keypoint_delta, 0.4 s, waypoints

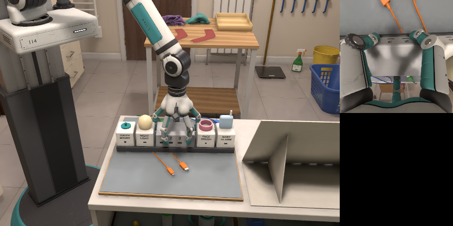R 22 643 916, 1 100 -2, -54 2 84, 104, tips 0 -68 146, 60 -27 148, 48 62 146, -18 27 147, -67 -16 146. Base. Camera 1560, 0 53 85, 100 0 0

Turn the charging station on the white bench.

R496478501490501511508500487t500535496i457521491m462453492r527461468l553511488 B500500500
